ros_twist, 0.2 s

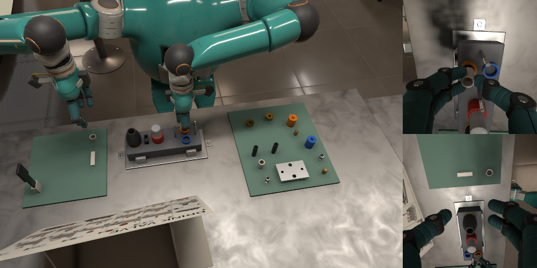R 446 -292 205, 0 1 -100, -100 1 0, 48, tips 0 -33 146, 12 32 146, -12 32 147. L 434 -42 99, 0 -1 -100, 100 0 0, 8, tips 0 13 145, 12 -12 146, -12 -13 147. Base. Camera 979 -81 821, -56 9 -82, 16 99 1

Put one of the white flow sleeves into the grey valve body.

right_twist: {linear: {x: 0.000, y: 0.000, z: 0.000}, angular: {x: 0.00, y: 0.00, z: 0.00}}
right_gripper: {position: 0.048}
right_thumb: {thumb_x: 0.000, thumb_y: 0.000, thumb_z: 0.000}
right_index: {index_x: 0.000, index_y: 0.000, index_z: 0.000}
right_middle: {middle_x: 0.000, middle_y: 0.000, middle_z: 0.000}
left_twist: {linear: {x: 0.003, y: 0.002, z: -0.007}, angular: {x: -0.10, y: 0.07, z: 0.00}}
left_gripper: {position: 0.000}
left_thumb: {thumb_x: 0.000, thumb_y: 0.000, thumb_z: 0.000}
left_index: {index_x: 0.000, index_y: 0.000, index_z: 0.000}
left_middle: {middle_x: 0.000, middle_y: 0.000, middle_z: 0.000}
cmd_vel: {linear: {x: 0.000, y: 0.000}, angular: {z: 0.00}}
